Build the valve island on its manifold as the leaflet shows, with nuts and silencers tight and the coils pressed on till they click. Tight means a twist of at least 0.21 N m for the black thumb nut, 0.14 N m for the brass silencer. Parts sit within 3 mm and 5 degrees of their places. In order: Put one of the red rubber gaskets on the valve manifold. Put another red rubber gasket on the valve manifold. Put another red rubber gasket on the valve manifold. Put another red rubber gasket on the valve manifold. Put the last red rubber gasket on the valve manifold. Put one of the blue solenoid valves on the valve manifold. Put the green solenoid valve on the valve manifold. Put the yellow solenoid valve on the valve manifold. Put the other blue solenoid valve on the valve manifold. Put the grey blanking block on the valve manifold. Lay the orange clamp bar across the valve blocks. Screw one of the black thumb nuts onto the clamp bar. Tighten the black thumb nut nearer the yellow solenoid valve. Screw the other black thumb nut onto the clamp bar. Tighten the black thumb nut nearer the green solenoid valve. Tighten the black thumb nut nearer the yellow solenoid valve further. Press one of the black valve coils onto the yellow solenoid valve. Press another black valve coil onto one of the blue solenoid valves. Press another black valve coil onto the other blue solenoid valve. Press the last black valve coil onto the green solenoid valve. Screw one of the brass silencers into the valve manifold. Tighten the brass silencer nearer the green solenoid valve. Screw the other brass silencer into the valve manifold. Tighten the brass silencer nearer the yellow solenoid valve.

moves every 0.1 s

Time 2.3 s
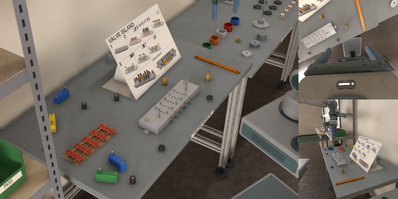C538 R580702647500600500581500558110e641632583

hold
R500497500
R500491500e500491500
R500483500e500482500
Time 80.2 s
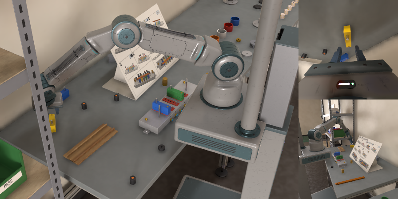C538 R402771571491590543402500479042e481673562

hold
hold
hold
R500505500
R499511499
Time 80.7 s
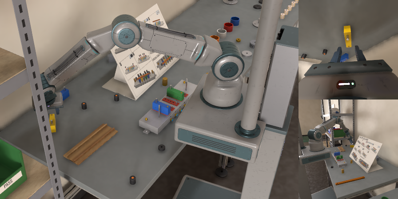C538 R402772571491590543402500479042e481673562

R499516499
R500518499
R501518500
R500516500
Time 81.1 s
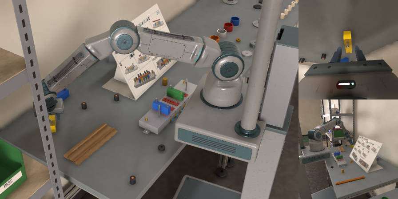C538 R402779571491590543402500479042e479678561

R500511500
R500505500
hold
hold
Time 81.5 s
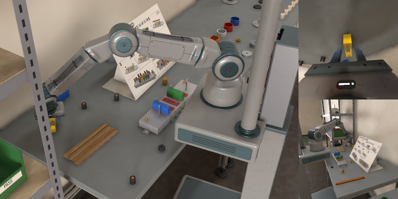C538 R402782571491590543402500479042e479680561

R500500500500500500460
R500500500500500500460
R500500500500500500466
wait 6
R500500499
hold
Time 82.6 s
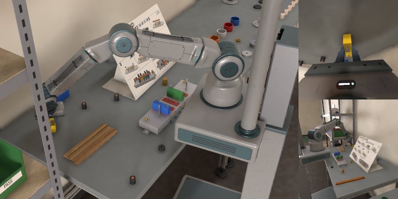C538 R402783571491590543402500479021e479681561

hold
hold
R503492501500502500500
R508484502500505500500
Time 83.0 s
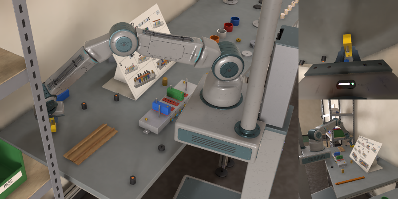C538 R403781571492590543402500481021e479680561

R524480506500513500500
R541481510500522500500
R553483513500530500500
R560484514500534500500
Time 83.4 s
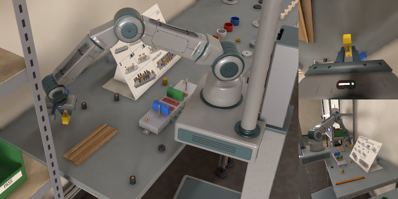C538 R421773575506590544401499516021e484667562

R563486514500535499500
R563486513500536499500
R563486513500536499500
R562486513499536499500
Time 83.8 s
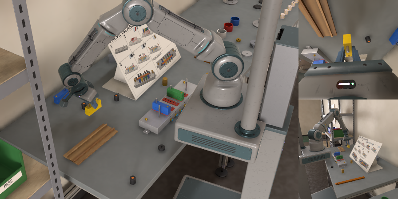C538 R447767580527590535422499562021e491653566

R562486512499536500500
R562486512500536500500
R562486511500536499500
R561486511500536499500
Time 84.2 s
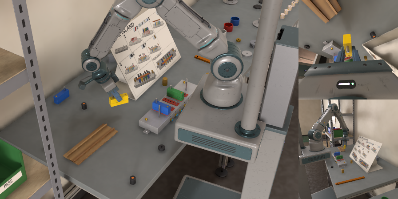C538 R470762585539590519458499591021e502640572

R560486511500536499500
R559486511499536500500
R559486511499536500500
R558487511500535500500
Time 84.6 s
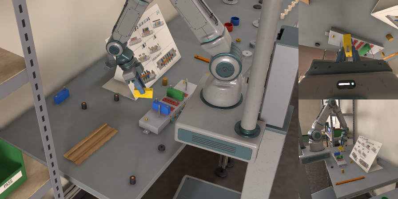C538 R499756590543590493516500599021e515629579

R554492510500533499500
R548499509500530499500
R536513507500522499500
R523525505500514500500
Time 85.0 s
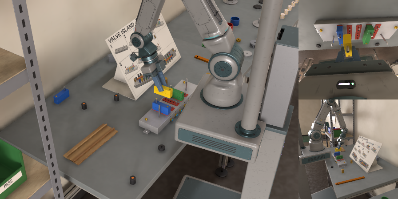C538 R517759593538590477552500585021e525624585

R511528502500507500500
R504524501
R501514500500500500500
R499506500
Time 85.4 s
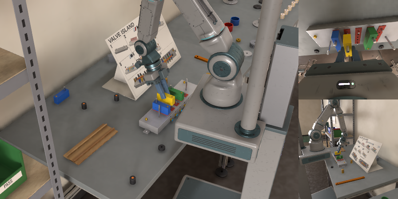C538 R519767593537590476555500583021e518630591

R499502500
R500501500
hold
hold
R500500500
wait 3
R501501501
